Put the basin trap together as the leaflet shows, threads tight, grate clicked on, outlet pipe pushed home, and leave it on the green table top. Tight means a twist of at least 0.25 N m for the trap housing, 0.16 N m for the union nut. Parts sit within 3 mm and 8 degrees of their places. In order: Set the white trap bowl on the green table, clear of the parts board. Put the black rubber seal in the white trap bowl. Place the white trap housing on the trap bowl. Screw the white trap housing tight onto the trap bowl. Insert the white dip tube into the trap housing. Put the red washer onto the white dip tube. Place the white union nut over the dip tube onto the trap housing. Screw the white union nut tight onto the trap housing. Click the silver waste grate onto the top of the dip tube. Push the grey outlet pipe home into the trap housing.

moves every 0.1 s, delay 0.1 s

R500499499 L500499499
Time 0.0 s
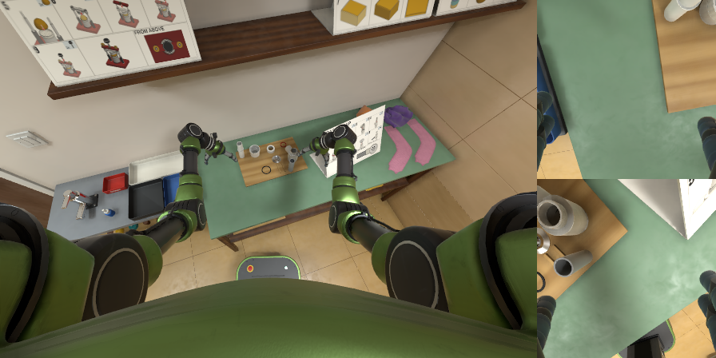C563 R556704387496600507595506468126t500425646i512574647m488574647e561646291 L438704384500600509600500504126t500575645i512426647m488426647e435644293

B502498505
B509493516
B518486532
B528480548
B535475561
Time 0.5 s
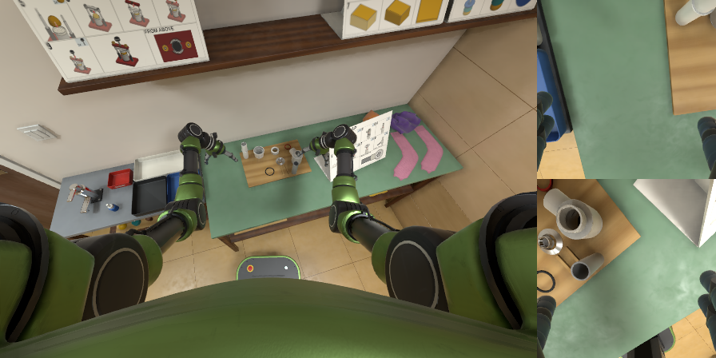C562 R557704388497600508595506468126t500425646i512574647m488574647e562645294 L439704386500600510600500504126t500575645i512426647m488426647e436643296

B540472569
B542470573
B541471573
B538473568
B533476559
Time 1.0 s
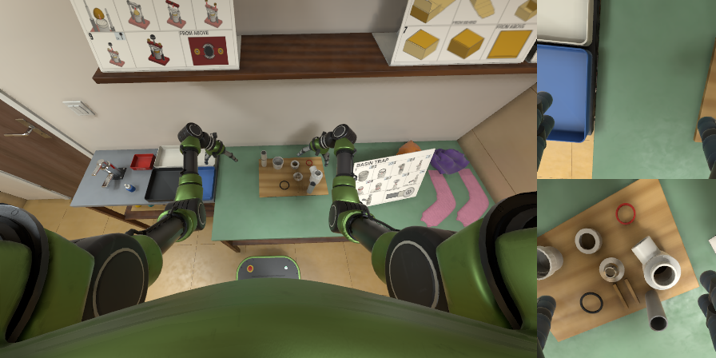C563 R556705386496600507595506468126t500425646i512574647m488574647e560645290 L438704384499600509600500504126t500575645i512426647m488426647e434644292

B526481547
B517487532
B508494515
hold
hold
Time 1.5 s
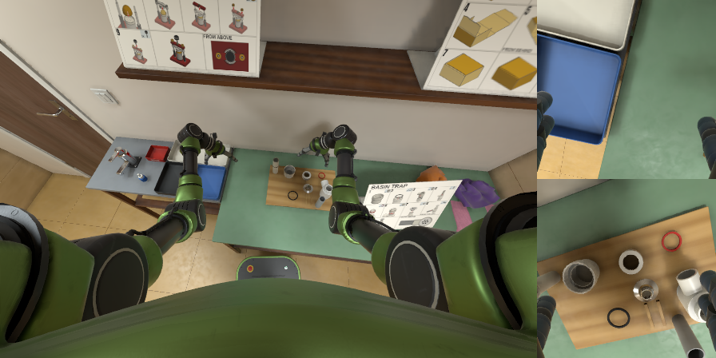C563 R556704385496600507595506468126t500425646i512574647m488574647e560646289 L438704383500600509600500504126t500575645i512426647m488426647e435644291

hold
hold
hold
hold
hold
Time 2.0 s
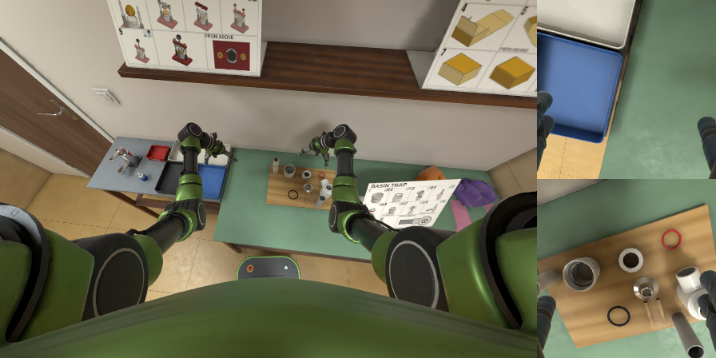C563 R556704387496600507595506468126t500425646i512574647m488574647e561645291 L438704384500600509600500504126t500575645i512426647m488426647e435643293

hold
hold
hold
hold
hold
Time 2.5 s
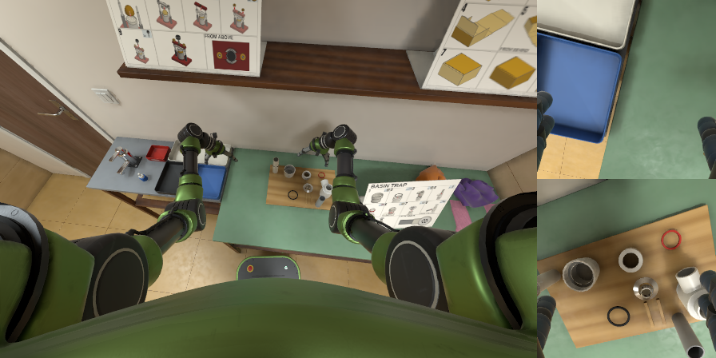C563 R556704387496600507595506468126t500425646i512574647m488574647e561646292 L438704384500600509600500504126t500575645i512426647m488426647e435644293

R484505499509489499500t500503500i500497500m500497500 L506505490507501499500t500497500i500504500m500504500
R468511498519478498500t500512500i500489500m500489500 L514512478515503499500t500488500i500512500m500512500
R453516496527468497500i500488500m500488500 L525522460526505497500t500488500i500512500m500512500
R448517496531465496500t500511499i500489499m500489499 L533528447536507496500t500489500i500511500m500511500
R447518497532464496500t500510499i500490499m500490499 L538532439542508495500t500489500i500510500m500510500
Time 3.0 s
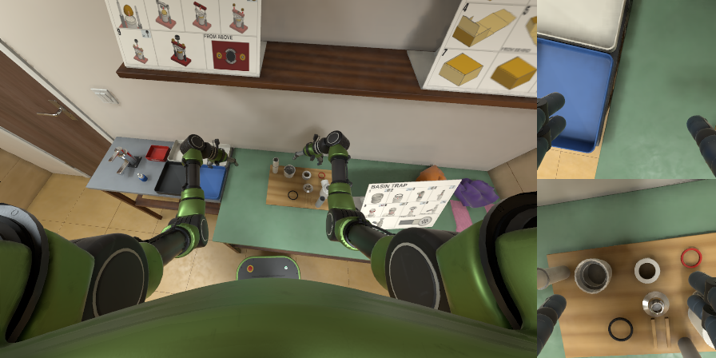C563 R545708386495596528600507497106t500438646i512561647m488561647e557649283 L444710375503595530600497499106t500562646i512439647m488439647e439652273

R450518498530465497500t500506501i500496501m500496501 L540535436545509496500t500497500i500502500m500502500
R463513499522474498500t500502500i500498500m500498500 L541536436546508496500t500488501i500509501m500509501
Rt500507501i500494501m500494501 L541537437546508496500t500499500i500500499m500500499
Rt500515500i500487500m500487500 L539537439544508496500t500491500i500507500m500507500
Rt500502500i500499500m500499500 L536536441542507496500t500501499i500500499m500500499
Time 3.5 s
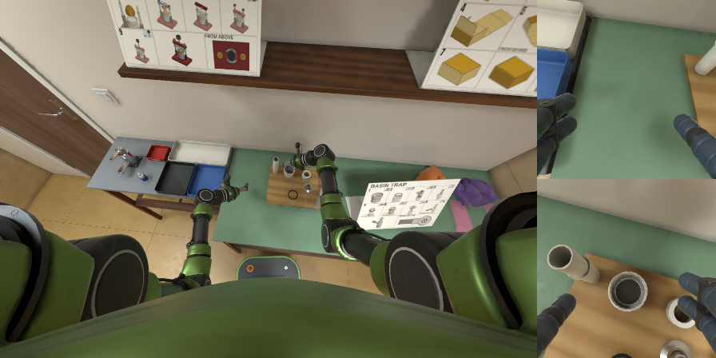C563 R531713388485585550596500529084t500450646i512551647m488551647e554651280 L461723354515561578599496484089t500553646i512447647m488447647e445655235

R499500499t500495499 L530533447538506496500
L524527456532504497500
L515518469523503498500
L508509483t500501500
L503503493506501500500
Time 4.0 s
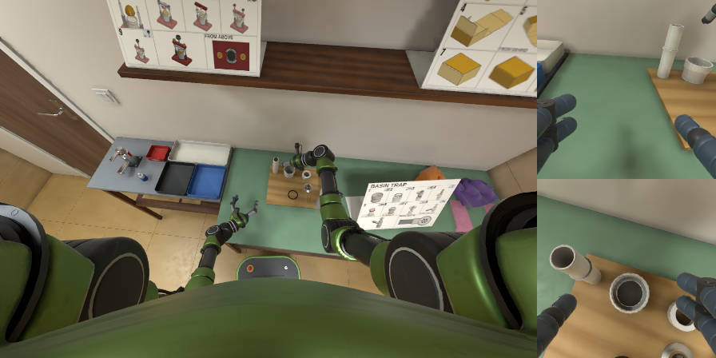C563 R531713388484585550596500530091t500445645i512553647m488553647e554651280 L470732339522526594597499477089t500553646i512447646m488447646e444655231

hold
hold
L501499499
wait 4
L500499498
hold
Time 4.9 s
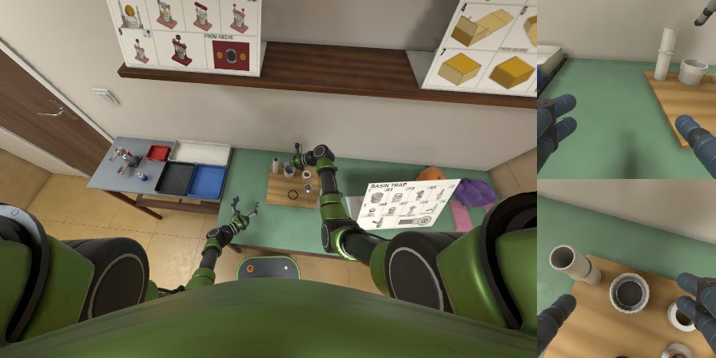C563 R531713388484585550596500530091t500445645i512553647m488553647e554651280 L471732338523524594597500477090t500554646i512447646m488447646e444655232

hold
hold
hold
R500502498e500503500 L500503499e500503501
R500509499e500511500 L500510499e500511501
R500519499e500519500 L500520500e500520502
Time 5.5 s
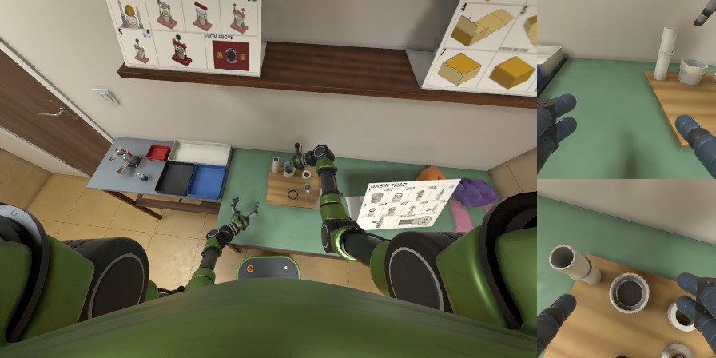C563 R531713388484585550596500530091t500445645i512553647m488553647e554651280 L471732338523524594597500477090t500554646i512447646m488447646e444655232

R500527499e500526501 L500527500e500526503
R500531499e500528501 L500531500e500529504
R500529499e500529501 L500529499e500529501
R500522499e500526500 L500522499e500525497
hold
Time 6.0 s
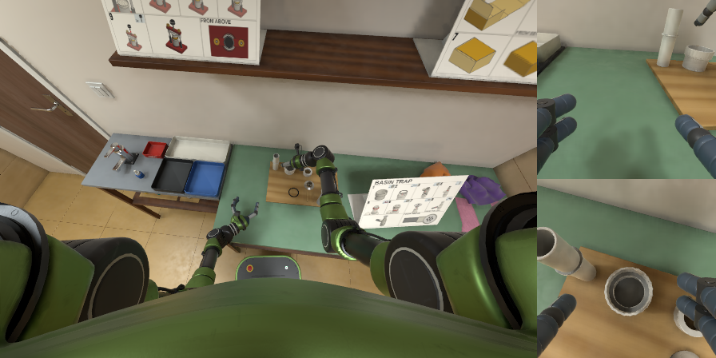C563 R531714388484585550596500530091t500445645i512553647m488553647e554651280 L471733338523524594597500477090t500554646i512447646m488447646e444655232

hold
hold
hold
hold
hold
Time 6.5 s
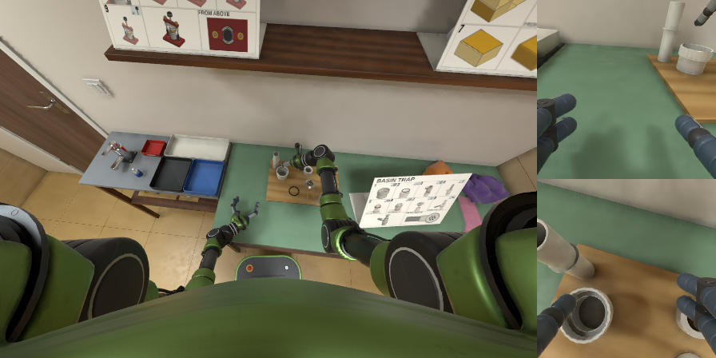C563 R531713388484585550596500530091t500445645i512553647m488553647e554651280 L471732338523524594597500477090t500554646i512447646m488447646e444655231

hold
R489499489500499500500
R477499478500498500500
R466499468500497500500
R464499467501497500500
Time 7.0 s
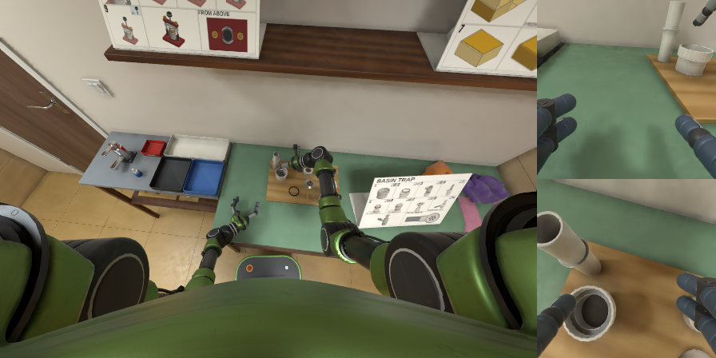C563 R526713383484585550595500531091t500445645i512553647m488553647e553652275 L471732338523524594597500477090t500554646i512447646m488447646e444655231

R472499474
hold
hold
hold
hold
